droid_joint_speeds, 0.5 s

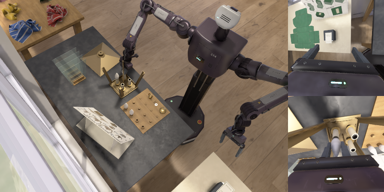R joints 59 95 -101 102 -37 -9 106, 333 -510 145, 19 -5 -98, 22 98 0, 31. L joints -3 120 -6 126 -54 -7 110, 450 424 398, 41 22 -88, -27 -90 -35, 110. Torso joints 944. Base. Camera 1126 221 1725, -40 -26 -88, -64 77 7

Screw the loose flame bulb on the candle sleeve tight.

[-0.06, 0.00, 0.06, -0.07, 0.00, 0.18, -0.67, 0.59, 0.00, 0.00, 0.00, 0.00, 0.00, 0.00, 0.00, 0.00, 0.000, 0.000, 0.000, 0.000]
